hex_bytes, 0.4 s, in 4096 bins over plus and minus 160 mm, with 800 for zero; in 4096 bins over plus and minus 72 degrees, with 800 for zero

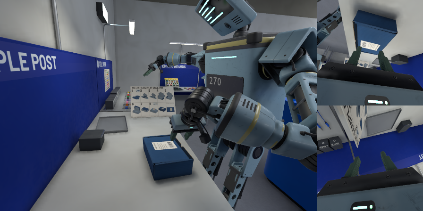R -115 82 1456, -64 65 -41, 41 -16 -90, 60. L 91 268 555, -15 82 56, -97 0 -26, 50. Base. Camera 460, 1 25 97, 100 -3 0

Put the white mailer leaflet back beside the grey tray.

BD162460977D7D3A5C7378008008008008008008C6800800800
